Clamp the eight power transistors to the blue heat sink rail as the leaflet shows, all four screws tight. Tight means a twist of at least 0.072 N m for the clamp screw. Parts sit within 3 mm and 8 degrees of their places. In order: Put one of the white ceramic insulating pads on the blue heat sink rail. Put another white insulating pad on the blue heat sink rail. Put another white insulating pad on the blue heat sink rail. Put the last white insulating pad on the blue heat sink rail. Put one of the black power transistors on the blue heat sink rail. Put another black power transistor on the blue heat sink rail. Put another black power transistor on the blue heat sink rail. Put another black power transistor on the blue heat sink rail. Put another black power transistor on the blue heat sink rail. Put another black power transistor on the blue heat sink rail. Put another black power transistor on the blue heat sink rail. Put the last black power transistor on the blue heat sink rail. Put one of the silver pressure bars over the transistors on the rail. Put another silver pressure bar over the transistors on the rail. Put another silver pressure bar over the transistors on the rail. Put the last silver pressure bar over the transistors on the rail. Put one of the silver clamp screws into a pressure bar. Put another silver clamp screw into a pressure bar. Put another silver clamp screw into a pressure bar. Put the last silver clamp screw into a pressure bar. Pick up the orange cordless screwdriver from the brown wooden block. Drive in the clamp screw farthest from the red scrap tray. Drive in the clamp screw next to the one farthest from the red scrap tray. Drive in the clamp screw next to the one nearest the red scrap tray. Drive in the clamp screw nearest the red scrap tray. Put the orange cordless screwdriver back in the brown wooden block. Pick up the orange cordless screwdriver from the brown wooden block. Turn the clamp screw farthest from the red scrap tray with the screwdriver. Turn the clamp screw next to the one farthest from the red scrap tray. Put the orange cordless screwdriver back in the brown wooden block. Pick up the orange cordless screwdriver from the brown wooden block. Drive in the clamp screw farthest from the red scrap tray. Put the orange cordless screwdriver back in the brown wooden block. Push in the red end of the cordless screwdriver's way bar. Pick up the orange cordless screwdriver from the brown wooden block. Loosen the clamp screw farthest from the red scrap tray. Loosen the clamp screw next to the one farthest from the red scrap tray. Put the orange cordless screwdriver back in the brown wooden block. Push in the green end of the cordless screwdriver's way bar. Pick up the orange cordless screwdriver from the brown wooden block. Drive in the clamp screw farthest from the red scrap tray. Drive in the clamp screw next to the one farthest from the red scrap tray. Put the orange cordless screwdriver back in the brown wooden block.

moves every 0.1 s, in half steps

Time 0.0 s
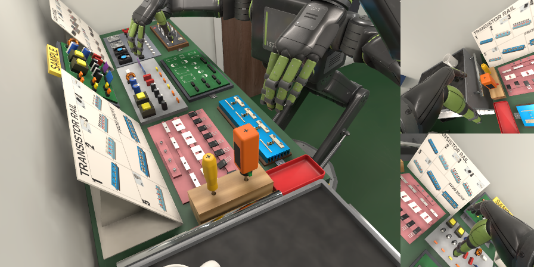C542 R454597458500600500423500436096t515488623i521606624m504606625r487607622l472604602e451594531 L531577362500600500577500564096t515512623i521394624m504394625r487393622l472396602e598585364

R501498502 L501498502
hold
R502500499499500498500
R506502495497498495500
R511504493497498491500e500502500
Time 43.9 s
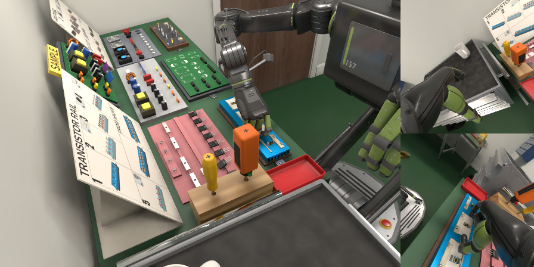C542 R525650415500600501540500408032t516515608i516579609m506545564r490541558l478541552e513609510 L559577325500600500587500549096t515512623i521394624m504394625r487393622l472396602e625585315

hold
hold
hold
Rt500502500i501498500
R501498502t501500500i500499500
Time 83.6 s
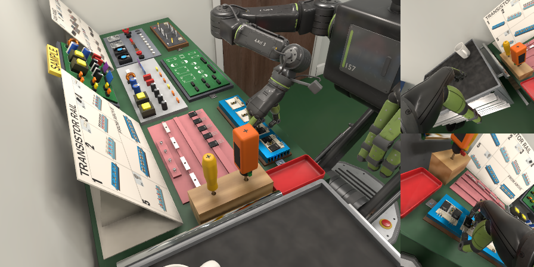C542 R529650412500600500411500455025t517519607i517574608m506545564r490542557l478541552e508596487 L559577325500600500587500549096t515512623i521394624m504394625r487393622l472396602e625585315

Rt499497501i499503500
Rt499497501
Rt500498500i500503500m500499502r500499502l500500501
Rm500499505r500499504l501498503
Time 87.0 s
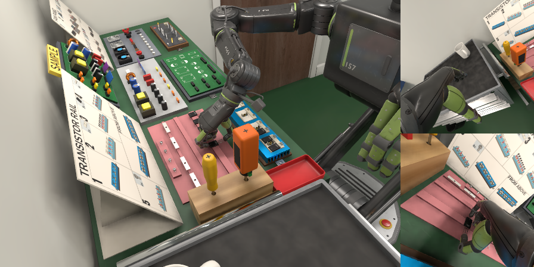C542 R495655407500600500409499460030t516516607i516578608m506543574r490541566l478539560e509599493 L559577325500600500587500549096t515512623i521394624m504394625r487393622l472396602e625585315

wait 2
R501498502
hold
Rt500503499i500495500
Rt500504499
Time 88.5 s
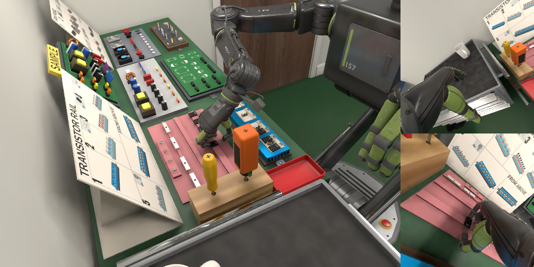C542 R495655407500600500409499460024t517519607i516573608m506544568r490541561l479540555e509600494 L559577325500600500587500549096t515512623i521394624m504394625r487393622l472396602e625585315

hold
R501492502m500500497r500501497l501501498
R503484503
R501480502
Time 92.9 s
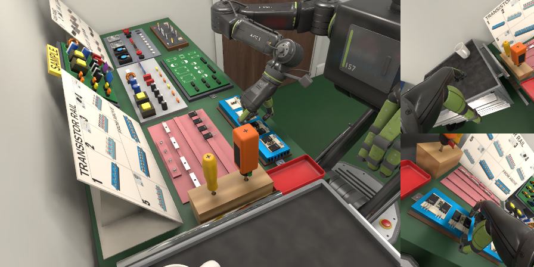C542 R526649419500600500409500458030t516516608i516577608m506545565r490542558l479541552e509596496 L559577325500600500587500549096t515512623i521394624m504394625r487393622l472396602e625585315

Rm500500506r500499504l500500503
Rm500500506r500500504l500499503
Rm500500505r500500503l500499502
R501498502r500500502l500500502
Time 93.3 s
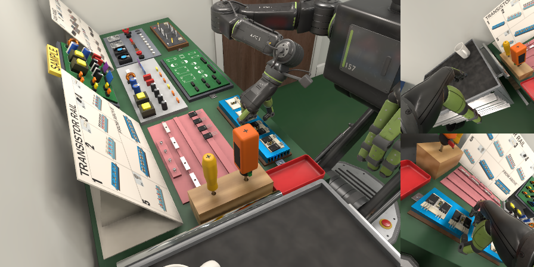C542 R526649419500600500409500458030t516516607i516578608m506544572r490542562l478540556e509596496 L559577325500600500587500549096t515512623i521394624m504394625r487393622l472396602e625585315

R501492502r500500502l500500502
R501484502
R493478502r500499502
R477472501
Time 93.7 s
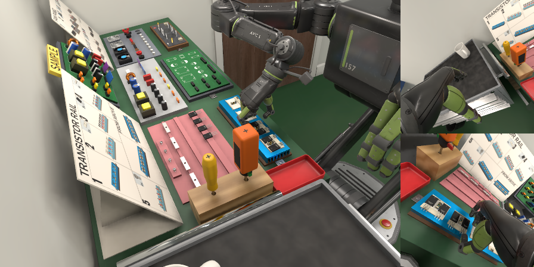C542 R525647419500600500409500458030t516516607i516578608m506544574r490541565l478540558e509595497 L559577325500600500587500549096t515512623i521394624m504394625r487393622l472396602e625585315

R452474498l501499501
R430482496500502500500
R414490495e505496525
R409496496500502500500e504498520
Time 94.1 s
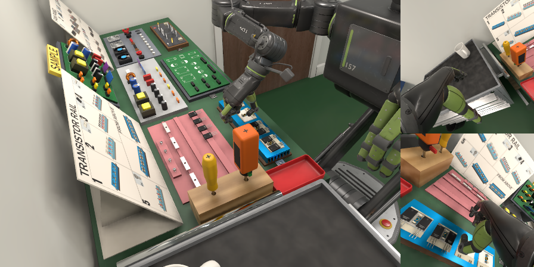C542 R511643418500600500409500459030t516516607i516578608m506544574r490541566l479539559e510593502 L559577325500600500587500549096t515512623i521394624m504394625r487393622l472396602e625585315

R410506494e503506511
R418518494499502502500e501514504
R435526495499502502500e499512502
R459532496e499514498
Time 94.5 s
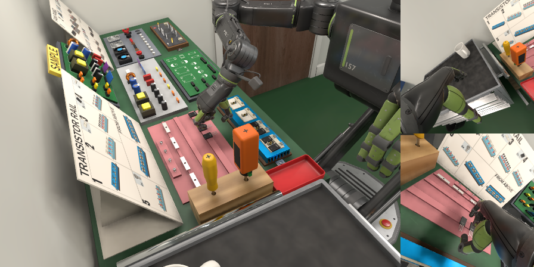C542 R493646417500600501408501460030t516516607i516578608m506544574r490541566l479539559e510595504 L559577325500600500587500549096t515512623i521394624m504394625r487393622l472396602e625585315

R482526499e499516498
R496512501
hold
hold
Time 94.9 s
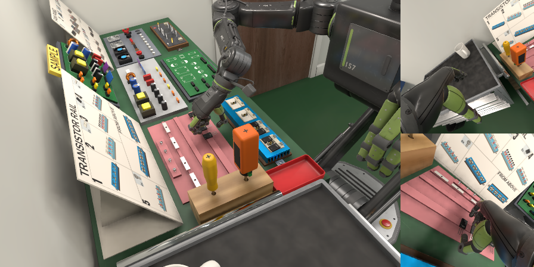C542 R490650416500600500408500460030t516516607i516578608m506544574r490541566l479539559e510597504 L559577325500600500587500549096t515512623i521394624m504394625r487393622l472396602e625585315

hold
hold
R502510501
R502522501
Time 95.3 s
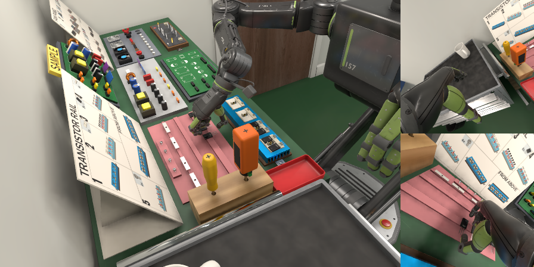C542 R490652416500600500408500460030t516516607i516578608m506544574r490541566l479539559e510598503 L559577325500600500587500549096t515512623i521394624m504394625r487393622l472396602e625585315

R504524501498498499500
R504518501
R504510501
hold
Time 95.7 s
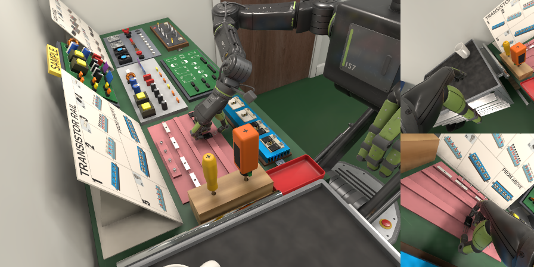C542 R491655416500600500409500459030t516516607i516578608m506544574r490541566l479539559e510600504 L559577325500600500587500549096t515512623i521394624m504394625r487393622l472396602e625585315

hold
R499498502
hold
R499496502
R500494500
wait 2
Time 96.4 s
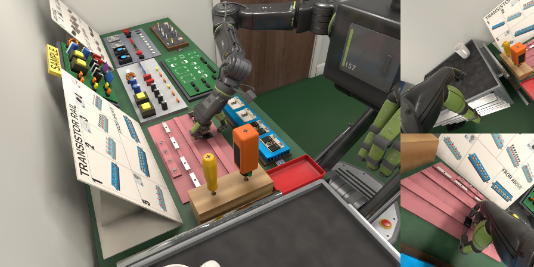C542 R491655416500600500409500459030t516516607i516578608m506544574r490541566l479539559e510600504 L559577325500600500587500549096t515512623i521394624m504394625r487393622l472396602e625585315

hold
Rt501505500i501495500
hold
Rt500504499i500495499
Rt500499499i500499499
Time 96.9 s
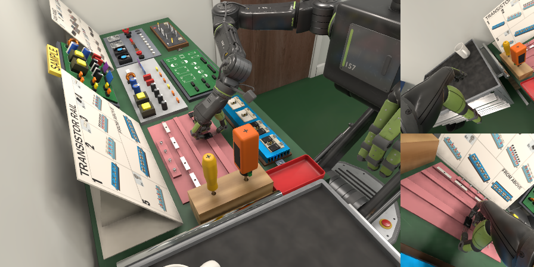C542 R491655416500600500409500459025t517519607i516574608m506544574r490541566l479539559e510600504 L559577325500600500587500549096t515512623i521394624m504394625r487393622l472396602e625585315

Rt500501499i501497499m500500499r500500499
Rt500503499i501496499m500500497r500500497l500500497
hold
Rt500504499m500500497r500500497l501500497
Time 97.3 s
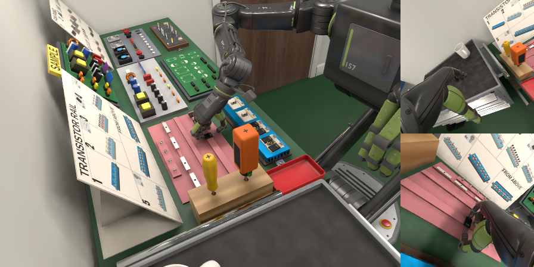C542 R491655416500600500409500459025t517519606i517574607m506544571r490540563l479539557e510600504 L559577325500600500587500549096t515512623i521394624m504394625r487393622l472396602e625585315

Ri500496499m500500497r500500497l501501498
Rm500500497l501501498
Rm500500497r500500497l500500498
R499492502
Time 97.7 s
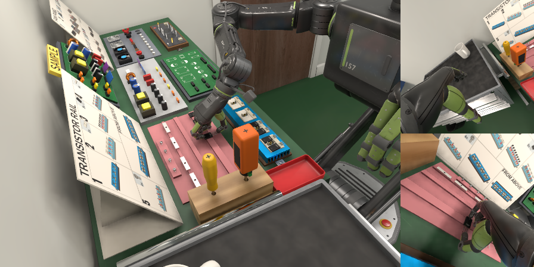C542 R491655416500600500409500459024t517519606i516574607m506544567r490540560l479540554e510600504 L559577325500600500587500549096t515512623i521394624m504394625r487393622l472396602e625585315

R499482502m500500497r499501498l500501498
R505470506
R514460508
R533454514r500501499
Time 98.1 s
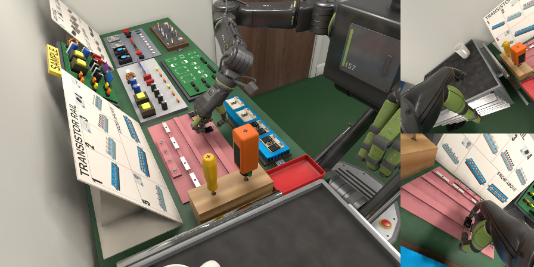C542 R493648417500600499409500459024t517520606i516574608m507544565r490541558l479541552e510598505 L559577325500600500587500549096t515512623i521394624m504394625r487393622l472396602e625585315

R558456524e506474516
R572468530
R579482536
R581496535
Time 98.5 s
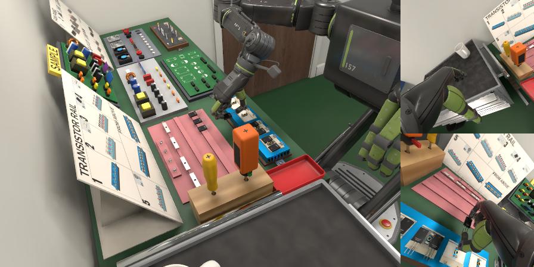C542 R511643425499600499409499459024t517520606i516574608m507544565r490542558l479541552e512594509 L559576325500600500587500549096t515512623i521394624m504394625r487393622l472396602e625585315

R583506529
R571514521
R550522515e497500489
R528520511e498504491
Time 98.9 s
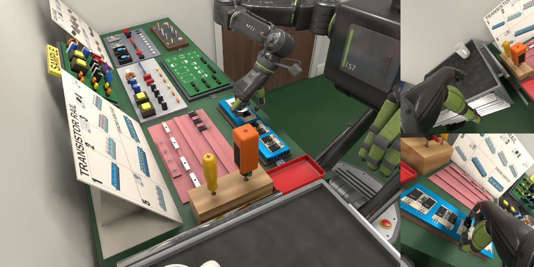C542 R521646428500600499409499459024t517520606i516574608m507544565r490542558l479541552e511595508 L559577325500600500587500549096t515512623i521394624m504394625r487393622l472396602e625585315

R513508504e500502494
Re499504498
hold
hold
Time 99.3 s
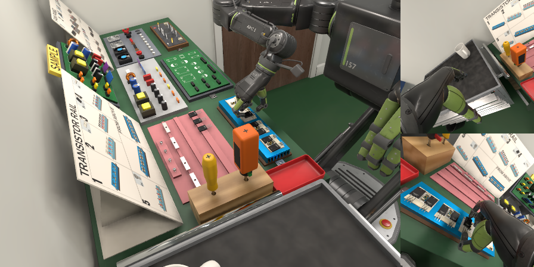C542 R522647428500600500409500459024t517520606i516574608m507544565r490542558l479541552e511595508 L559576325500600500587500549096t515512623i521394624m504394625r487393622l472396602e626584315

hold
R501498502500502500500
R501498502500500500500
R499500502500496500500
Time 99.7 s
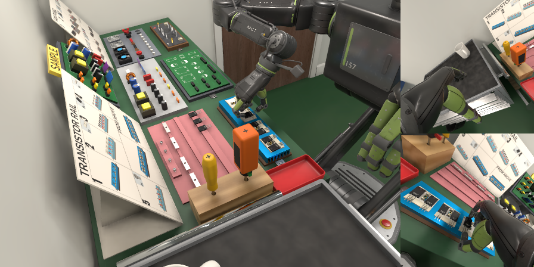C542 R522647428500600500409500459024t517520606i516574608m507544565r490542558l479541552e511595508 L559577325500600500587500549096t515512623i521394624m504394625r487393622l472396602e626585315

R498504501500494500500
R498506501500496500500
R499508502
R499508502
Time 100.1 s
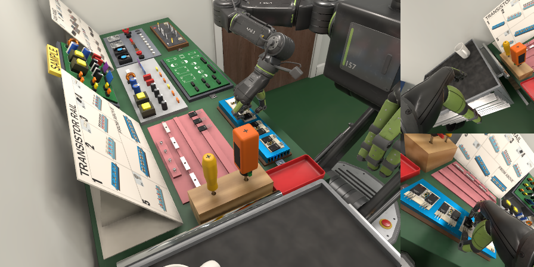C542 R522649428500600500410500457024t517520606i516574608m507544565r490542558l479541552e511596509 L559577325500600500587500549096t515512623i521394624m504394625r487393622l472396602e626585315

R502506501
R502504501
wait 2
Rt499502499i500497499
R501498502t500501500i500499500
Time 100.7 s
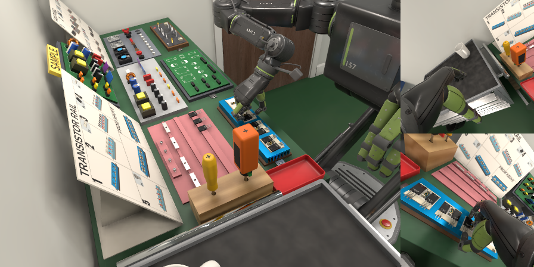C542 R522649428500600500410500457024t517520606i516574607m507544565r490542558l479541552e511597509 L559577325500600500587500549096t515512623i521394624m504394625r487393622l472396602e626585315

Rt500499500i500501500
Rt499497501i500503500
hold
Ri500503500m500500504r500500502l500499502
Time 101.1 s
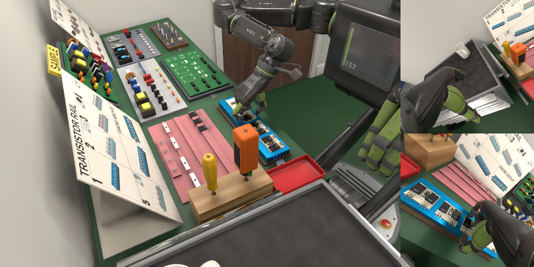C542 R522649428500600500410500457028t516517607i516577607m507544565r490542558l479541552e511597509 L559577325500600500587500549096t515512623i521394624m504394625r487393622l472396602e626585315

Rt500499500m500500506r500500504l500499504
Rm500500506r500499503l500499503
Rm500500505r500500502
Rr500500502l500500502
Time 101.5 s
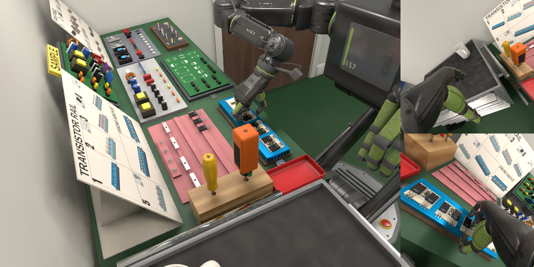C542 R522649428500600500410500457029t516516607i516578607m507544572r490541561l478540556e511597509 L559577325500600500587500549096t515512623i521394624m504394625r487393622l472396602e626585315

R501494502m500500502r500500502
R503488503r500500502
R499480502r500500502l500500502
R483472501m500500501r500500502
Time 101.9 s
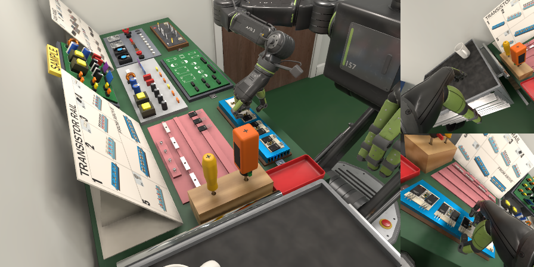C542 R521647428500600500410500457029t516516607i516578607m506544574r490541564l478540558e512596509 L559577325500600500587500549096t515512623i521394624m504394625r487393622l472396602e626585315

R465468500
R444472498r500499501l501500501
R426480494r500499501
R414492495500502500500e506496514
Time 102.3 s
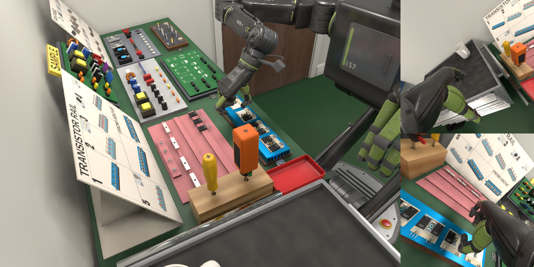C542 R507642427501600500410501457029t516516607i516578607m506544574r490540566l479540560e513594513 L559577325500600500587500549096t515512623i521394624m504394625r487393622l472396602e626585315

R410504494l500499500e503498509
R412512492499502502500
R421520493
R447530495499502502500
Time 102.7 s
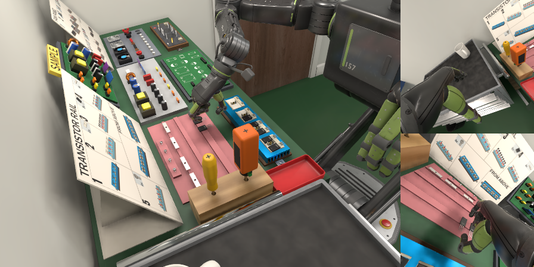C542 R489646426501600500409501459029t516516607i516578607m506544574r490540566l479539560e513595513 L559577325500600500587500549096t515512623i521394624m504394625r487393622l472396602e625585315

R473532498
R492520500
hold
hold
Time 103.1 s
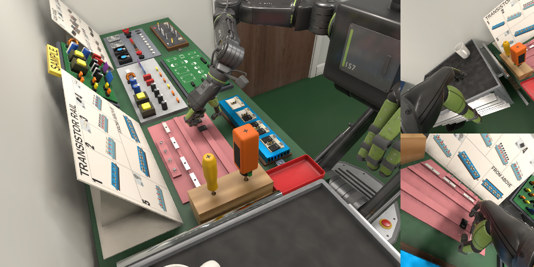C542 R487649425500600500409500459029t516516607i516578607m506544574r490540566l479539560e513597513 L559577325500600500587500549096t515512623i521394624m504394625r487393622l472396602e625585315

R501498502
R499500502
R500512500
R502524499
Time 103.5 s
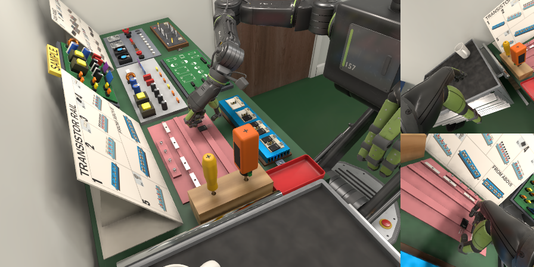C542 R487651425500600500409500459029t516516607i516578607m506544574r490540566l479539560e513598513 L559577325500600500587500549096t515512623i521394624m504394625r487393622l472396602e625585315

R502524499498502499500
R502520499
R502510501
hold
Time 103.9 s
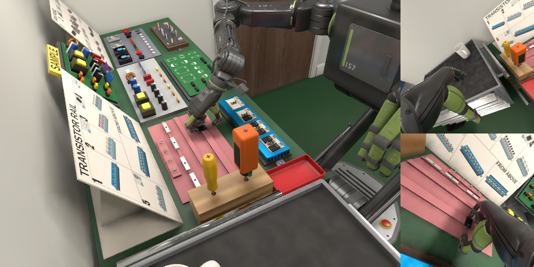C542 R487655425500600500408500460029t516516607i516578607m506544574r490540566l479539560e513600512 L559577325500600500587500549096t515512623i521394624m504394625r487393622l472396602e625585315

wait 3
Rt500506499i500495500
hold
Ri500495500
Rt500499500i500499500
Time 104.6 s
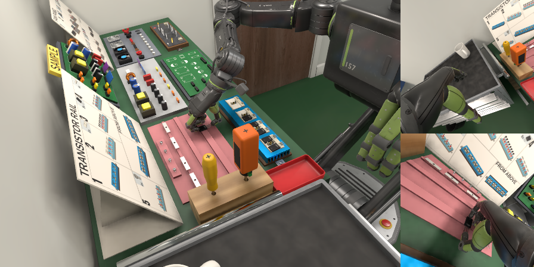C542 R487655425500600499408500460024t516520607i516574608m506544574r490540566l479539560e513600512 L559577325500600500587500549096t515512623i521394624m504394625r487393622l472396602e625585315

Rt500502499i500497499m500500498r500500498l500501499
Rm500500497r500500497l501500497
Rt500504499i500496499m500500497r500500497l501501497
Rm500500497r500500497
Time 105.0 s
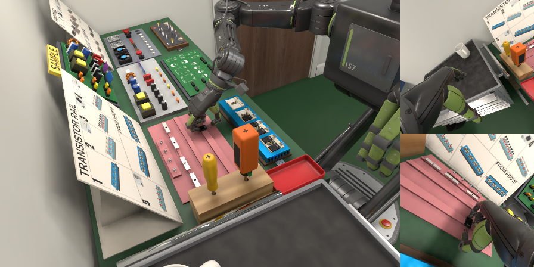C542 R487655425500600500408500460024t516520606i516574607m506544571r490540563l479540557e513600512 L559577325500600500587500549096t515512623i521394624m504394625r487393622l472396602e625585315

Rm500500497r500500497l500500498
Rm500500497r500500497l500500498
Rm500500497r500500497l500500498
R501494502
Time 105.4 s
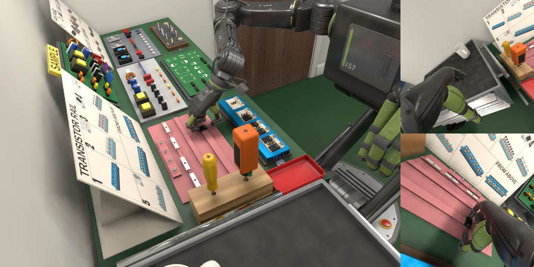C542 R487655425500600500408500460024t516520606i516574607m507544567r490540559l479540554e513600512 L559577325500600500587500549096t515512623i521394624m504394625r487393622l472396602e625585315

R500484500m500500497r500501498l500501498
R503470503
R512458508t500502500i500498500m500500499r499502500l500501500
R531454516m500500501e506474514
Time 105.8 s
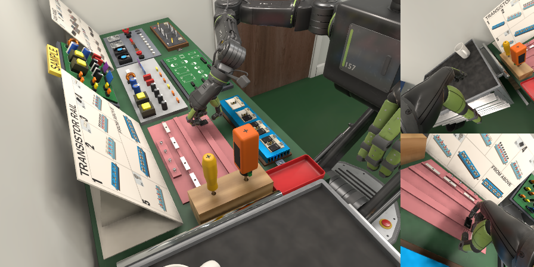C542 R489648426500600499408500460024t516520607i516574608m507544565r490542558l478541553e513598513 L559577325500600500587500549096t515512623i521394624m504394625r487393622l472396602e625585315

R554456521500502500500i500498499m500500502r500500502l500500501
R574466525l501499501
R584480525500502500500
R586494528500504500500
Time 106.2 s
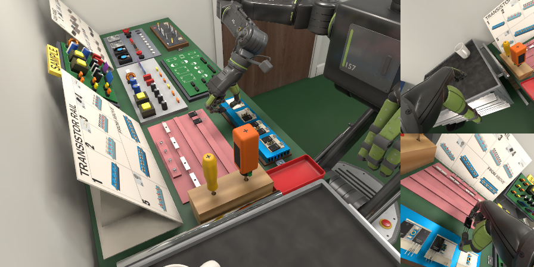C542 R505642431499600499408499461024t516520607i516574607m507544567r490541560l479540554e515595517 L559577325500600500587500549096t515512623i521394624m504394625r487393622l472396602e625585315

R583506529t501502499
R572516526502502499500t501503499i500497499r500500499e499498502
R551524519t501504499i501496499m500500499r500501499l500501499
R528520511m500500498r500501498
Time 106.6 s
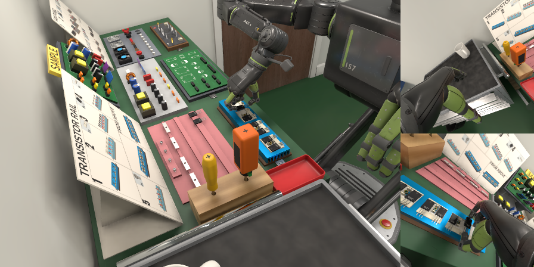C542 R518646436499600500407499463024t517520607i517573607m507544567r490542559l479541554e515595518 L559577325500600500587500549096t515512623i521394624m504394625r487393622l472396602e625585315

R511510503t500503499i500497499m500500499
R504502501m500500501r499500500
Rr500499501l500499501
hold
Rm500500501r500500501
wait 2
